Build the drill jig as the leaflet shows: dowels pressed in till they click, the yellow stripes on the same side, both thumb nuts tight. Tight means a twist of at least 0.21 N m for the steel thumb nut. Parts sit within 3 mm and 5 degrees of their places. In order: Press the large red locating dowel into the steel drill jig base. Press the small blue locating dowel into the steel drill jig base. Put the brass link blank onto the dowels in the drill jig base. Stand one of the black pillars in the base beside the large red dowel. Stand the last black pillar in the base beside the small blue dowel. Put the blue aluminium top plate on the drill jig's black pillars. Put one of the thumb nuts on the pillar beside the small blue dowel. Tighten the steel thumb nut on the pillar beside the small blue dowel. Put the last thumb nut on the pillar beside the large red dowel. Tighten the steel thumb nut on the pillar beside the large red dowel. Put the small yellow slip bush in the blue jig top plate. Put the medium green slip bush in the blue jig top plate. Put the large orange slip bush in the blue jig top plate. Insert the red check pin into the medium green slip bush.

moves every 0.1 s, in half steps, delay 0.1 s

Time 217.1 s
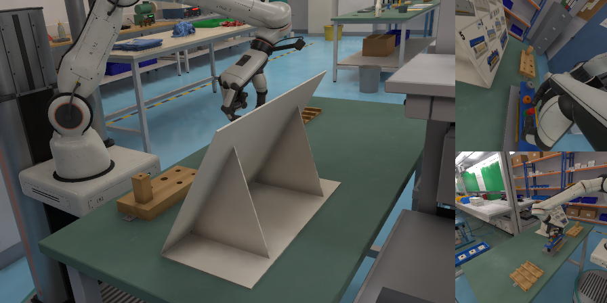C522 R504594538500600501417500444014t524542654i524591656m509562601r486557587l469556580e431499541

Rr500501505l500500502
R498494499r500500503l501500502
R498486499r500500503l501500502
R498468499t499494500i499505500l501500502
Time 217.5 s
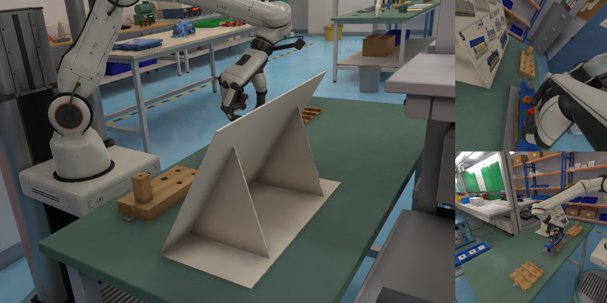C522 R504592537500600501417500444013t524542654i524592656m509561605r486557593l470556582e431499541

R496450499t498489503i498511502l500500502
R490434500t494485511i497514510
R483420499t497491509
R469420500t498496505i499504506m500500501l501500501
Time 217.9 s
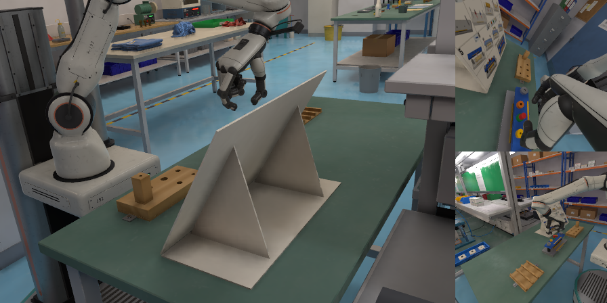C522 R502578537500600501417501444035t520527663i521606665m509561605r486557594l469556584e426496540

R450428500t499499502
R439448501
R440470500t500500501
R452486502t502499500
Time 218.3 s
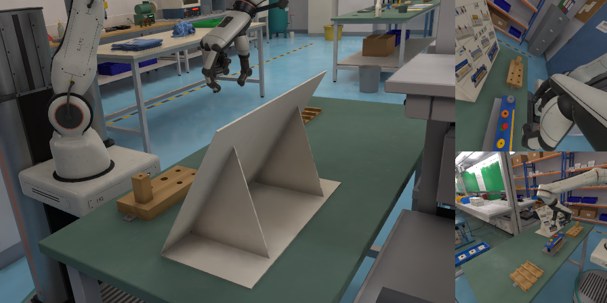C522 R491566538501600501418502443036t519527665i521607667m509561606r486557594l470556585e414491538

R467496502t502499500
R480500499
hold
hold
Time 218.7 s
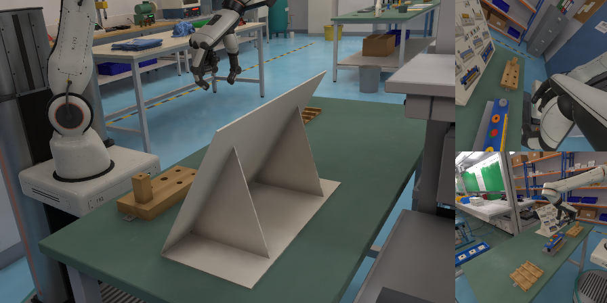C522 R487566538501600501417501444037t521526665i521607667m509561606r486557594l470556585e410490537

hold
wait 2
R497498500
hold
hold
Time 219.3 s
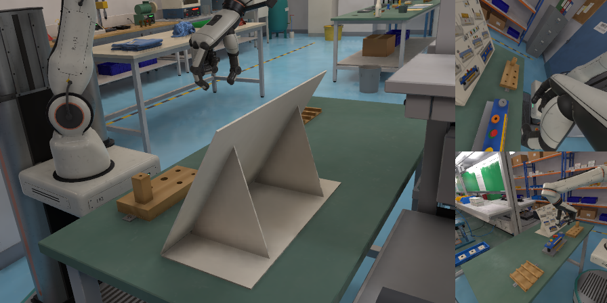C522 R486566538500600501417500444037t521526665i521607667m509561606r486557594l470556585e411490537

hold
hold
hold
hold
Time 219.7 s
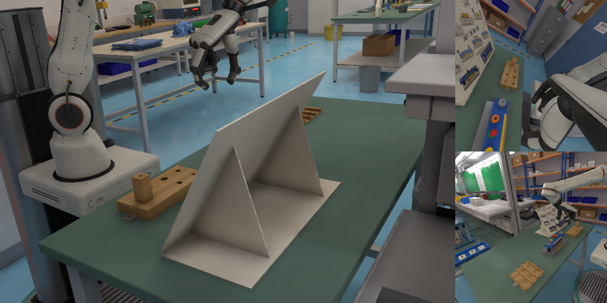C522 R486566538500600500417500444037t521526665i521607667m509561606r486557594l470556585e411490537

hold
hold
hold
hold
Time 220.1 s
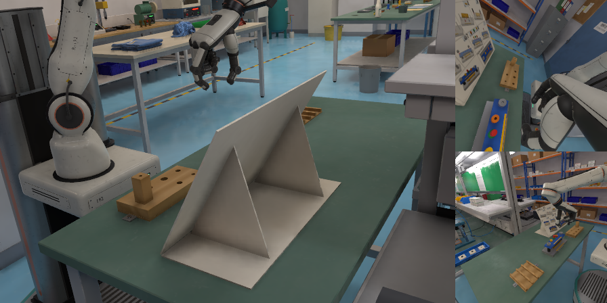C522 R486566538500600500417500444037t521526665i521607667m509561606r486557594l470556585e411490537

done
